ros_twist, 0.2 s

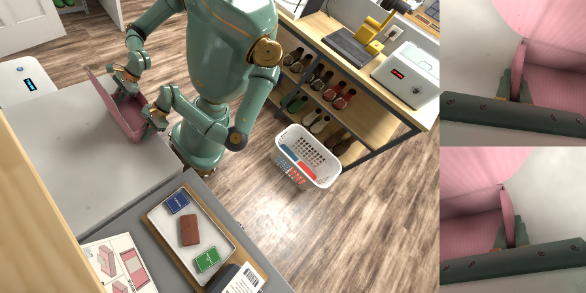R 515 -117 26, 62 -2 -79, -1 -100 1, 10. L 519 93 26, 62 0 -79, -2 -100 -1, 10. Base. Camera 716 534 785, -48 -24 -85, -72 66 22

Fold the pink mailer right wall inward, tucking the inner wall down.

right_twist: {linear: {x: 0.000, y: 0.000, z: 0.000}, angular: {x: 0.00, y: 0.00, z: 0.00}}
right_gripper: {position: 0.008}
left_twist: {linear: {x: 0.000, y: 0.000, z: 0.000}, angular: {x: 0.00, y: 0.00, z: 0.00}}
left_gripper: {position: 0.008}
cmd_vel: {linear: {x: 0.000, y: 0.000}, angular: {z: 0.00}}
